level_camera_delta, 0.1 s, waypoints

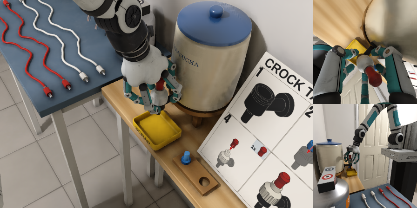R 23 570 544, 33 94 8, 44 -8 -89, 60, tips 0 -38 146, 37 -12 147, 23 31 147, -22 31 146, -36 -12 147. Camera 701, 2 74 67, 100 -3 0

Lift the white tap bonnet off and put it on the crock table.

R499501500500500500499t500500500i499500500m499499500r500500500l501500499
